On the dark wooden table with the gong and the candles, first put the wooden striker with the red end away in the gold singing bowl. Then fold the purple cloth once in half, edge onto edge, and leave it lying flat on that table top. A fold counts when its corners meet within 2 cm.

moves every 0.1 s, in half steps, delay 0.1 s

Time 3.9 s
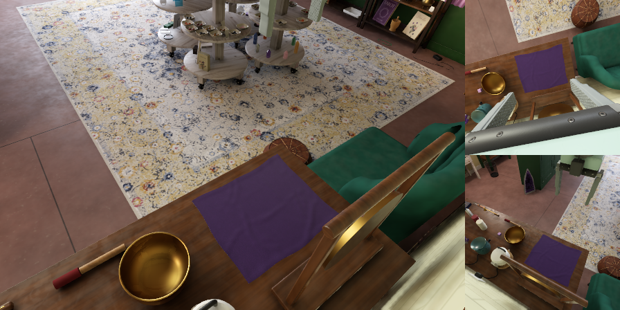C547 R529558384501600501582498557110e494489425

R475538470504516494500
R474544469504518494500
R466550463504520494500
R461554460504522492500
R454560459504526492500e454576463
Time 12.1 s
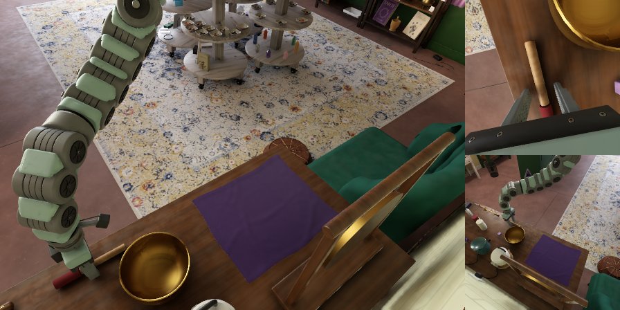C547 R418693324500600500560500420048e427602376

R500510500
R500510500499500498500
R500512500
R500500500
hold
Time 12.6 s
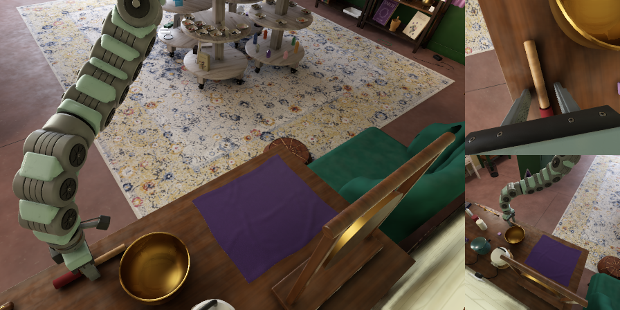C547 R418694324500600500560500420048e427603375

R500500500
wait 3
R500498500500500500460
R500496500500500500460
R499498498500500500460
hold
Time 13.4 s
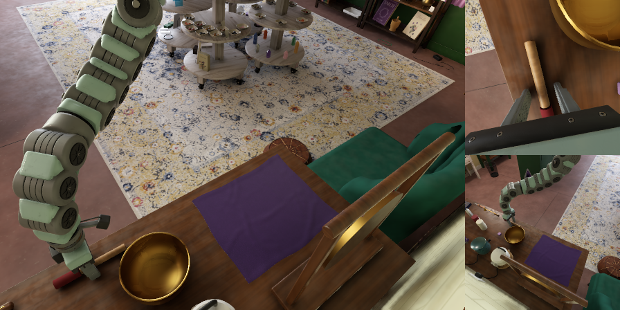C547 R418694324500600500560500420048e427603376

R500500500
R500498500500500500460
hold
hold
hold
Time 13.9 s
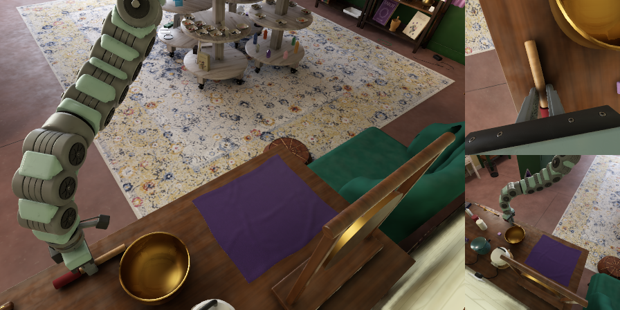C547 R417694324501600500560500420017e427603376

hold
R501474502
R501446502501502497500
R501424502502504495500
R504414501506506492500
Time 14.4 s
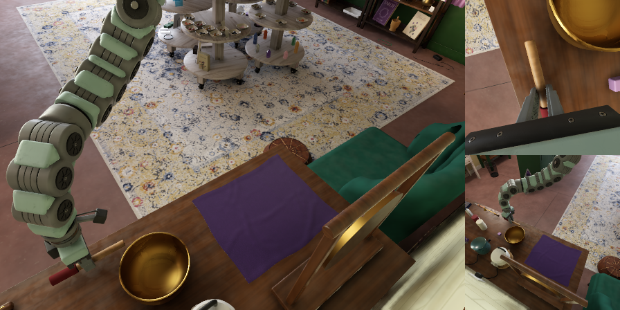C547 R418686324501600500559499419016e425602378

R518410502509506489500
R537416502510508486500
R564438501513512481500e491460474
R585462501513516476500e497464472
R601476497513516476500e511468471
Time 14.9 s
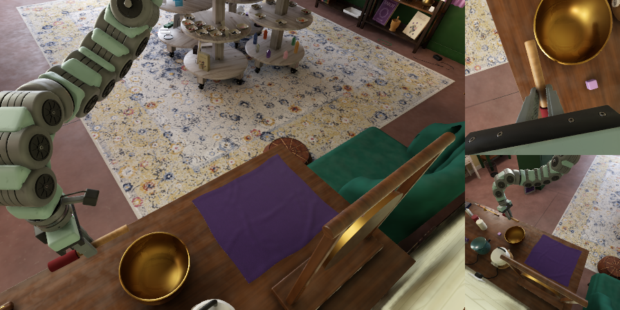C547 R427666324513599505552498414016e420593376

R606488500513516476500e521476474
R606490495511516477500e528484476
R602492497511516477500
R602492497509516478500
R599494498510516480500
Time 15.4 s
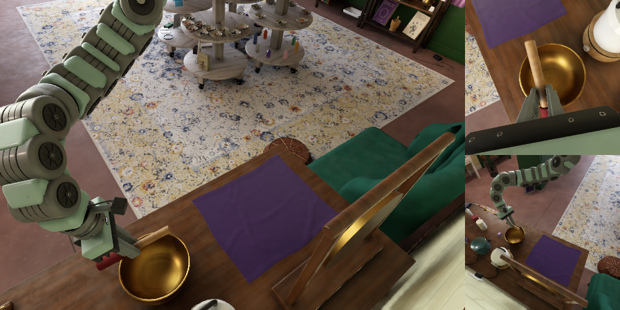C547 R454663323534593512538498407016e426588369

R584496499509514482500
R563496498507510485500
R534498499
R512498498501502497500
hold
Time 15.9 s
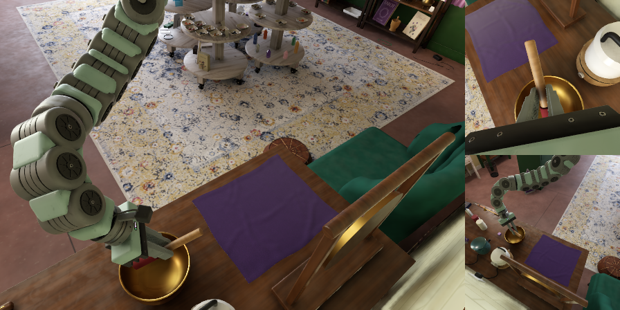C547 R471662323547587514529500404016e432591366

hold
R497522499
R496546499
R496558499497500499500
R496562499
R497556499
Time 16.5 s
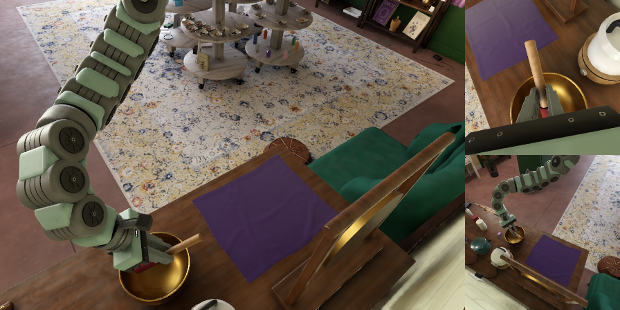C547 R470670323547587515529500404016e434593365

R498546501
R498532501
R498522501
R500510500
R500502500
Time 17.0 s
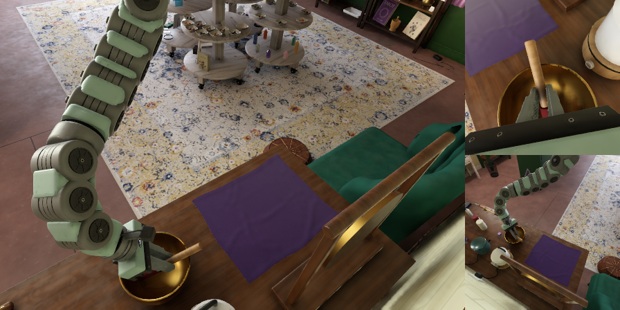C547 R470681323547587514529499404016e437595363

hold
hold
R500500500502500499527
hold
R502500499500500500500
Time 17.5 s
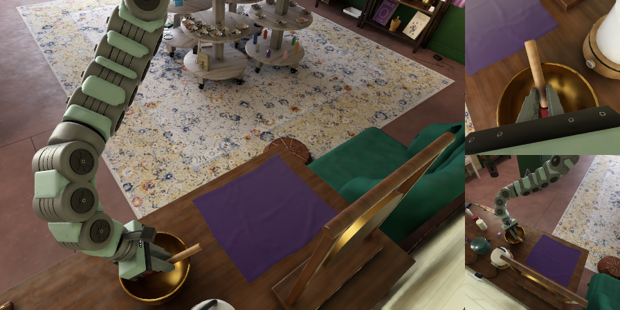C547 R470681323547587514529500404016e437595363

hold
R500500500
hold
hold
hold
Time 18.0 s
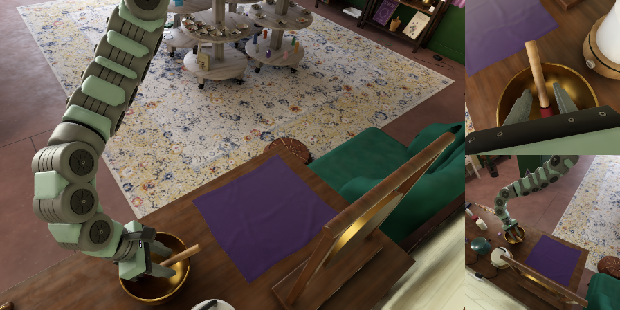C547 R470681323547587514529500404043e437595363

hold
hold
R499472498497498503500
R497440497496496508500
R499418503496494512500
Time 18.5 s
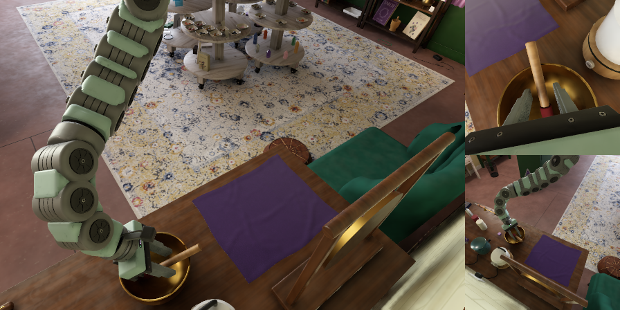C547 R470679322547587513529499404043e436595364

R507412508494492513500
R534434531494490513500
R560466551496490514500e513488532
R583490565498490511500e523490530
R587504568496490512500e531492528
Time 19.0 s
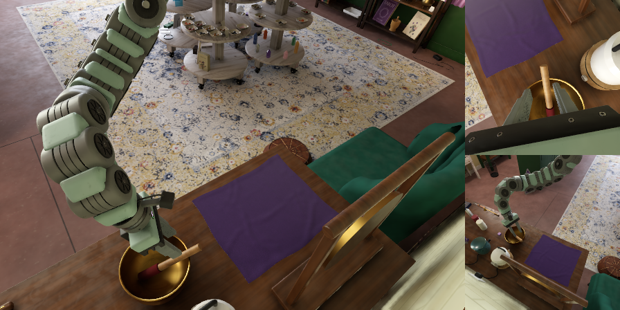C547 R476661328534593510536497407043e435591372

R587508570496490512500
R589508569496492512500
R588506565495492510500e553504518
R587510568495492510500e555496513
R586508566496492512500
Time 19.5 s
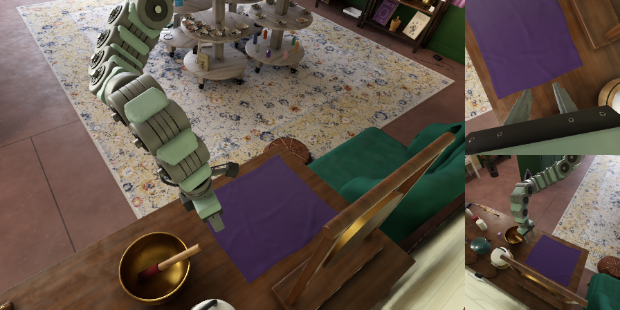C547 R499663346522597508544498410043e445592379

R587510568496492512500
R586514566495492510500e575506516
R588516567496492508500e575502516
R586518566496494508500e581508521
R587520568496496508500e586514528
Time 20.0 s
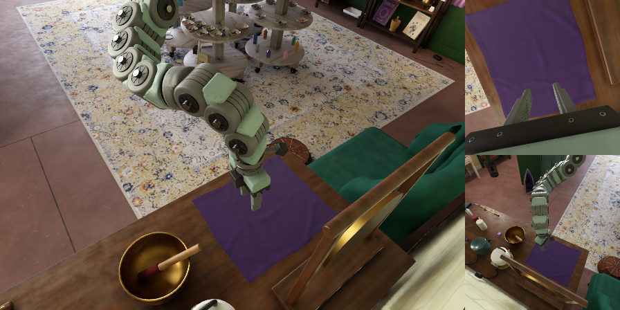C547 R522666363511599505550498414043e465592383

R586520566496496508500
R585520564496494508500
R586520566496494508500
R588518565496496506500
R585520564496496506500
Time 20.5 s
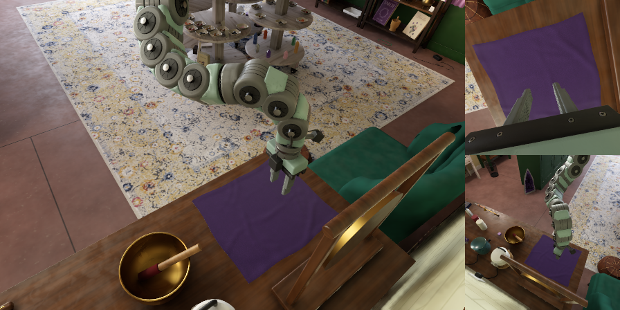C547 R545672380504600502554500416043e490597392

R577528558496496506500
R568534551
R558538539
R542540530
R533534523
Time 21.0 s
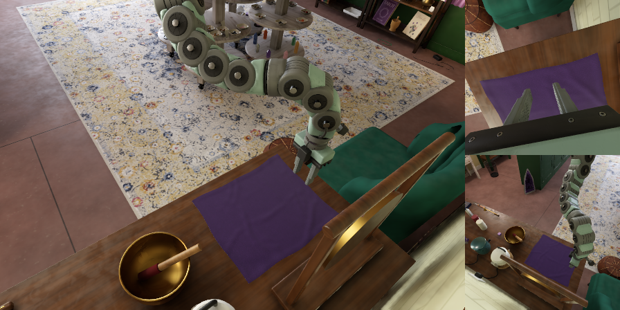C547 R565680395499600501557501418043e512599406

R520520510
hold
hold
hold
hold
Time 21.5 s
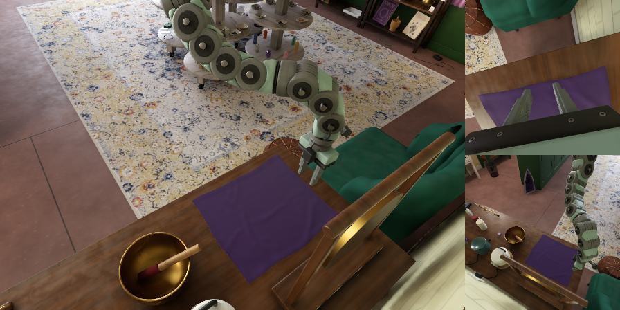C547 R569685398500600500557500418043e517600411

hold
R496518501500498500500
R495534504
R495538504
R496532501
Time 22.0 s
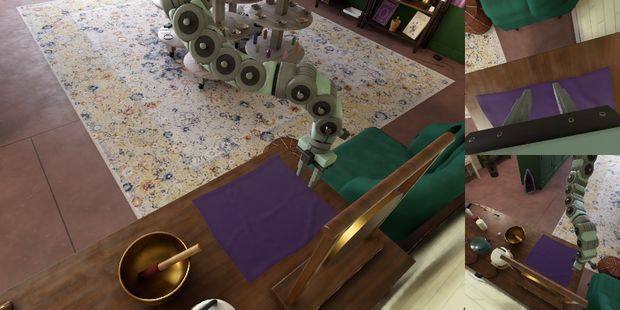C547 R569689398500600500557500418043e517601411

R498522501
R498514501
R499506498
hold
hold
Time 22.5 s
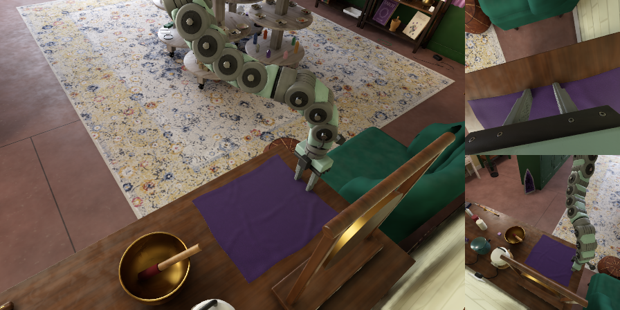C547 R568694399500600500557500418043e518603413

R498504501500500500490
R498504501500500500490
R500504500500500500490
hold
hold
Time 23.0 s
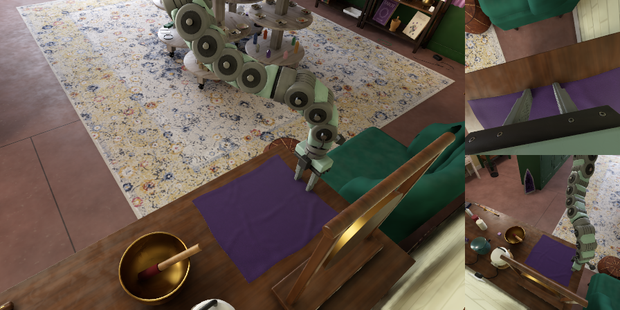C547 R569694399500600500557500418043e518603413

R498506501
hold
R498504501
hold
R498504501500500500490
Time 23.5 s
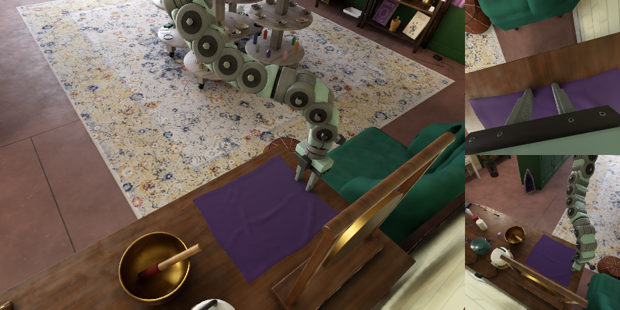C547 R569694398500600500558500418035e518603413

R498506501500500500490
R498506501500500500490
R496506501500500500490
R496504501499500503490
R496506501499500503490
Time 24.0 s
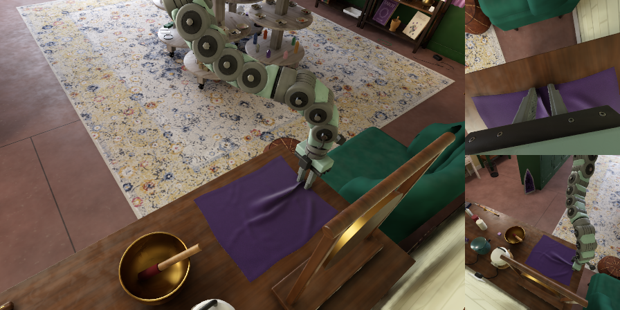C547 R569694398501600500558500418024e518603413

R496506501500500500490
R496506501500500500490
R496504499500500500493
R497504499500500500495
R497506499
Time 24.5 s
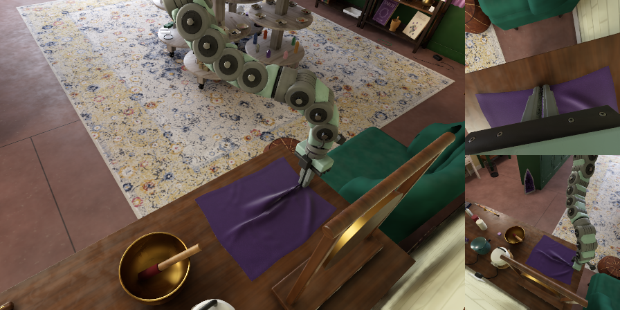C547 R569694399500600500558500418004e518603413

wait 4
R496504501
hold
R498506501
hold
hold
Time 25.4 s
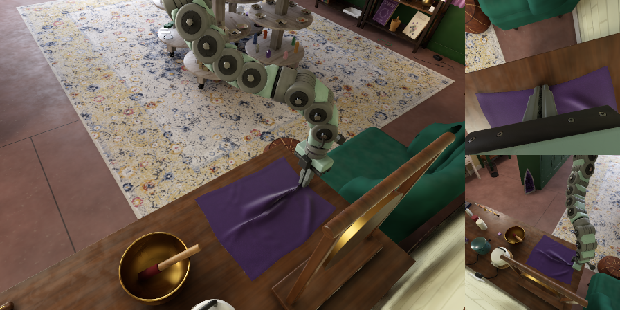C547 R569694399500600500558500418003e518603413

hold
hold
hold
hold
hold
hold
R498504501
hold
hold
R498506501
hold
hold
hold
hold
R496504501
hold
hold
R498506501
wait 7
R498504501
hold
R499506503
hold
hold
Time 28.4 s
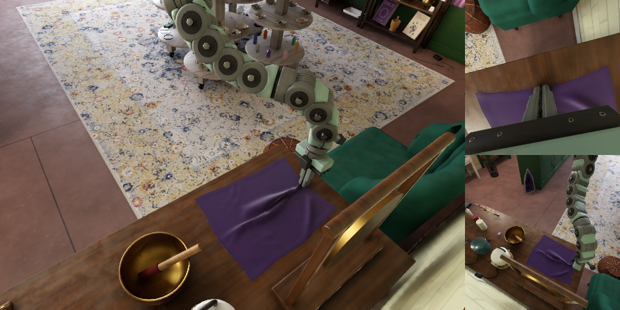C547 R569694399500600500558500418003e518603413

hold
R501484496
R501464489501502502500
R504448480
R504444480
R505442473
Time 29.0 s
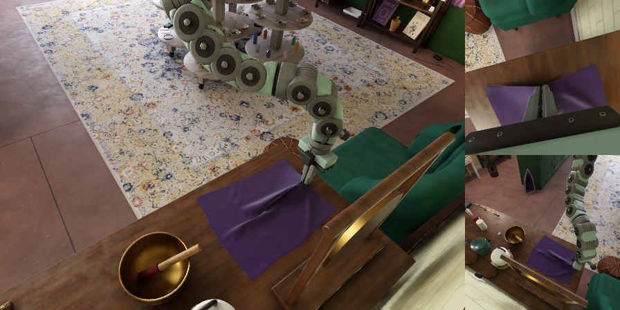C547 R569686396500600500557500418003e517601411

R506446468
R511448464
R512454462
R513458458
R512462454
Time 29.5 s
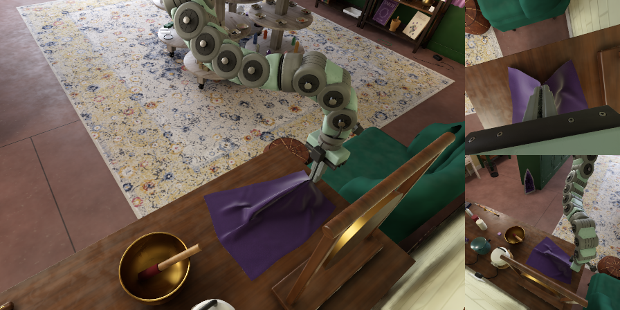C547 R571673387500600500557500418003e519594404

R514470453
R514478453
R515484457
R513486464
R506494479
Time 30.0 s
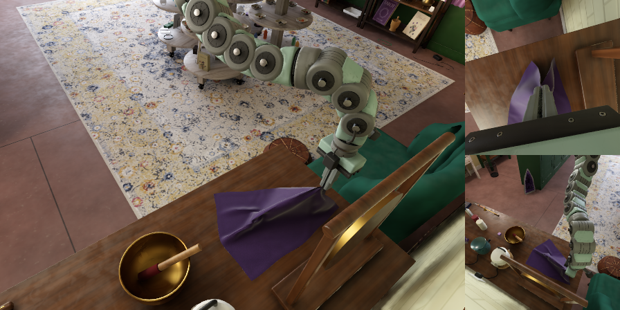C547 R575666375499600500557501418003e526586399

hold
R502500499
hold
hold
hold
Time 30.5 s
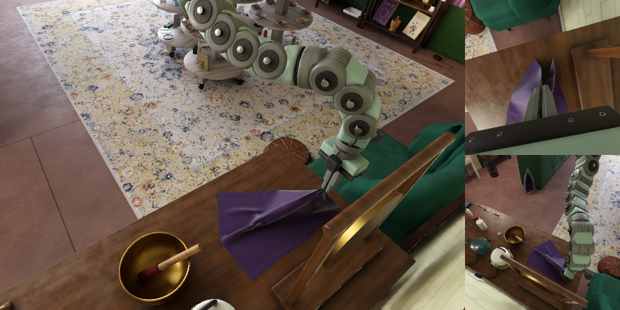C547 R575666373499600500557500418003e528584398

hold
hold
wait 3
R496506514497500497500
R489512531494500494500
R483518544491500492500
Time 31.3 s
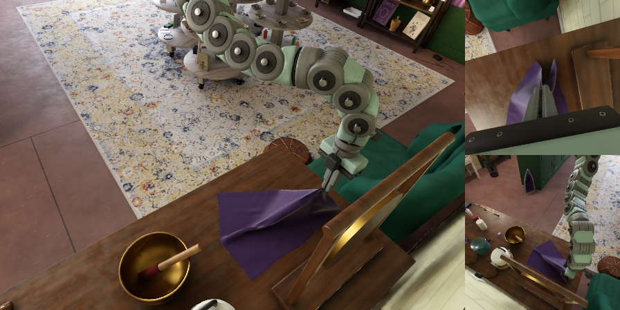C547 R575666375501600498557498418003e526585399

R484520546489500493500e444536521
R485520549489500491500e446532523
R483520550489500491500e445534525
R481520551488500489500
R483522550488502489500
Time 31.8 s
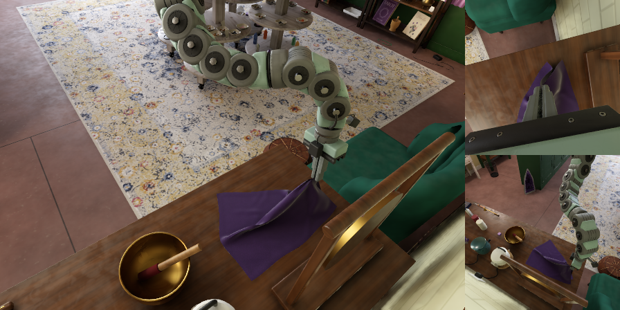C547 R571671388509599487557485419003e512595405

R483528548486502490500
R487528549486500490500
R485534548486500490500
R486534545486500490500
R486536541489500491500
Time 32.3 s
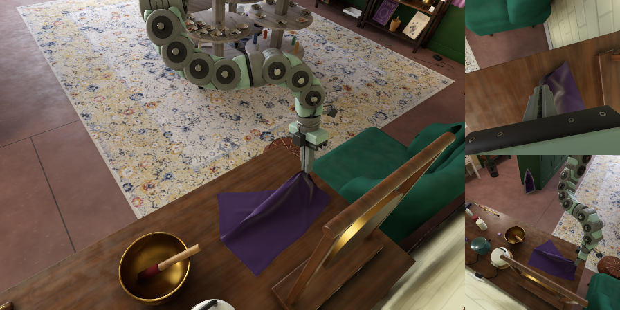C547 R567678400517595475554469422003e500604415

R492534532491500492500
R491536529491500492500
R491536529492498494500e478532539
R491532529494498496500e479532545
R495526527496500495500e481528544
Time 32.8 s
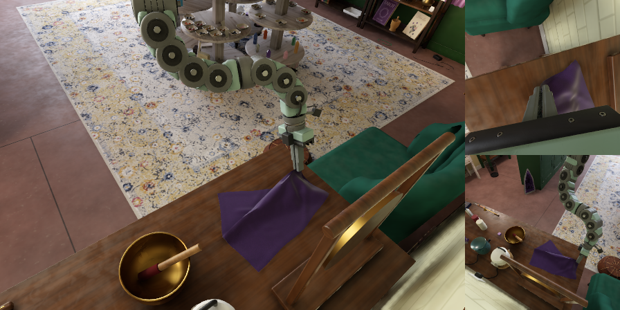C547 R564688409523592467552460425003e494612425

R495518523e487520536
R494512519e490514527
R495504510
R497502503
hold
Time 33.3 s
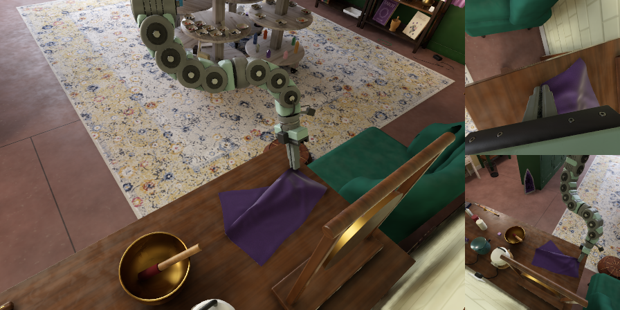C547 R563691413524591465551458425003e491617433

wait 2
R500498500500500500520
Re499504511
R500496500
R501496502
R501496497
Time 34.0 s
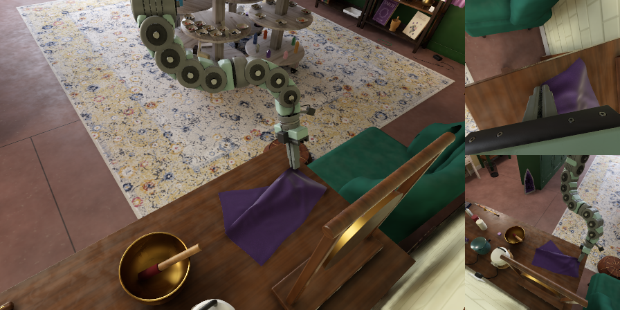C547 R563691414524591466551458425006e490618434

R500496500e501502508
hold
R500498500
R500498500
hold
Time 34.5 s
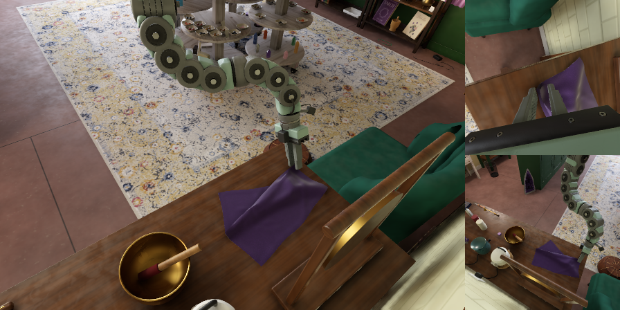C547 R563690413525591465551458425023e490618435

hold
hold
R496476506508500506506
R489450510517500513500
R478434499523498518500
R465434484525496519500
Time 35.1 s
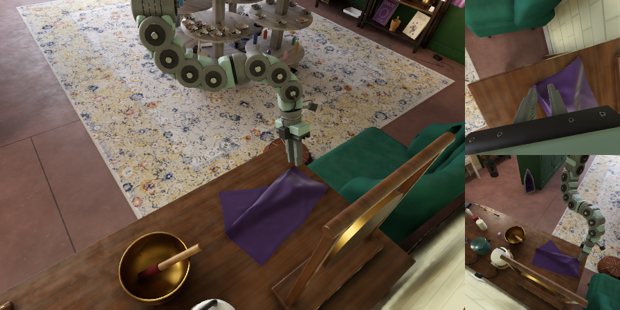C547 R562685415521593471553464423026e491615434

R449456456521496518500e498472439
R441480432513494514500e477482434
R432496418510492511500e463490435
R433498415509492508500e457490436
R434500417507492508500e458490438
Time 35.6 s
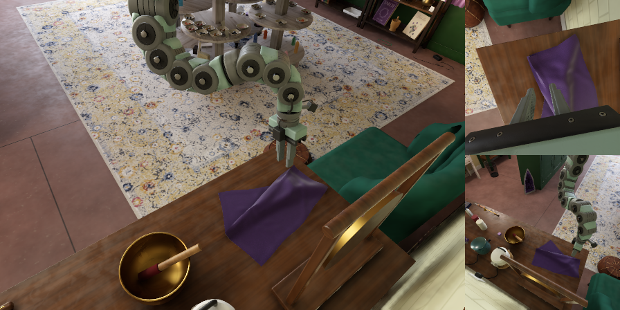C547 R548675403510599487560484422029e487609419

R432500418507492508500e458488440
R432500418507490508500e458486440
R434502417506490506500e454474427
R434502417506492506500e449460414
R431502416506492506500e452452415
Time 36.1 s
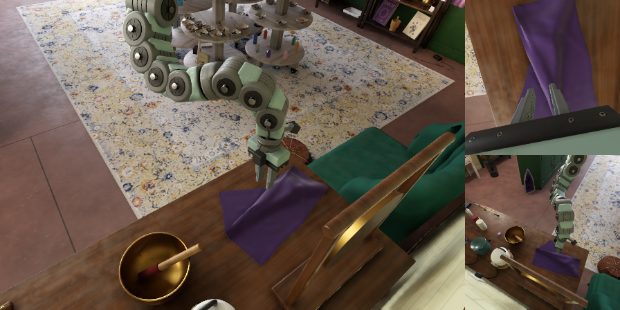C547 R531675381505600494568493427029e476606402

R433506421506494506500e461462435
R438514430504494505500e471480457
R448526442501496504500
R454534452501498502500
R464536462
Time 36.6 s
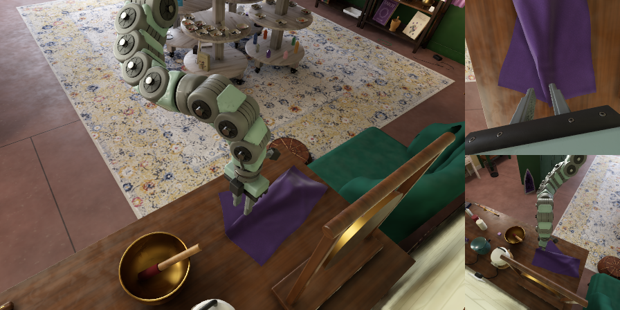C547 R514679361500600500572500430029e466598387

R473532469
R486518484
R496506495
hold
hold
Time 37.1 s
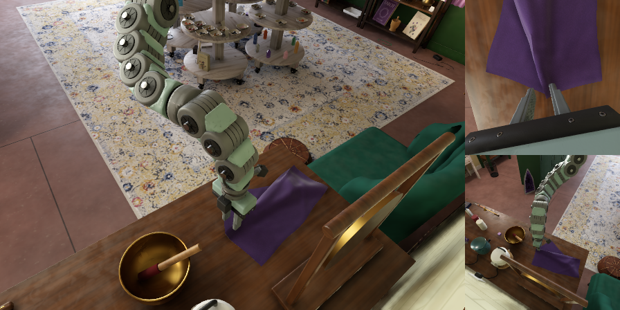C547 R508685355500600500572500431029e464600386

R499512498500514500500
R499524496500526500500
R499528496500532500500
R499526496500530500500
R500524494498524501500
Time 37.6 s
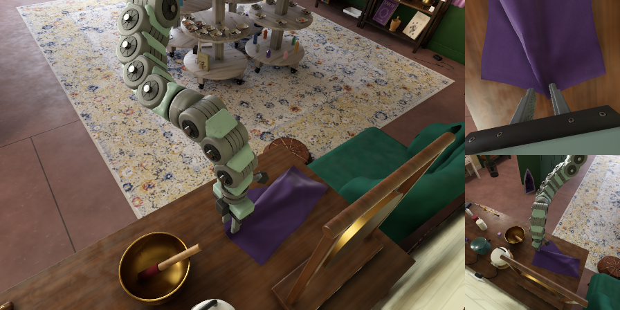C547 R508689354500600500560500420029e465602386

R499522496498518501500
R498518501
R498514501
hold
hold
